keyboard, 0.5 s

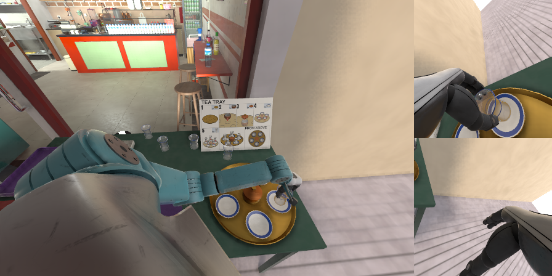R 446 463 -86, 0 100 0, 79 0 62, 96, tips 15 -12 123, 21 106 124, 4 106 125. L 314 574 311, 0 100 0, -90 0 -44, 46, tips 15 -15 124, 21 -76 125, 4 -76 125. Base. Head 52 42. Camera 673, 0 67 74, 100 0 0

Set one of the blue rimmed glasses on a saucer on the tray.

L> f11 x15
